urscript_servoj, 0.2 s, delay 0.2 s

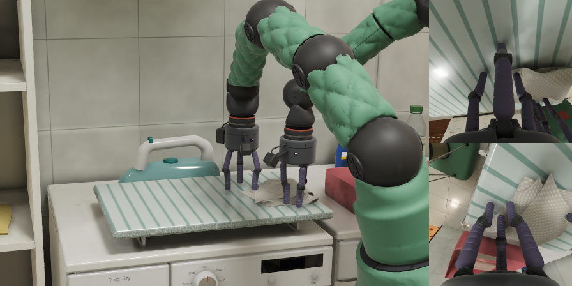R joints -33 46 21 79 -23 48 79, 493 134 78, 0 1 -100, 48 88 1, 26. L joints 2 43 16 67 -25 56 27, 643 215 77, 0 0 -100, 26 -97 0, 61. Torso joints 246. Camera -948 758 592, 93 -28 -24, -28 -96 1
servoj([-0.5784, 0.7965, 0.3591, 1.3812, -0.3946, 0.8332, 1.3779]) # right
rq_move(191) # right
servoj([0.0403, 0.7564, 0.2757, 1.1660, -0.4306, 0.9727, 0.4728]) # left
rq_move(102) # left
set_torso([0.246])

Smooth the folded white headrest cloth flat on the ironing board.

servoj([-0.5778, 0.7996, 0.3603, 1.3816, -0.3929, 0.8361, 1.3763]) # right
servoj([0.0704, 0.6935, 0.2812, 1.2119, -0.4366, 0.9684, 0.4460]) # left
rq_move(103) # left
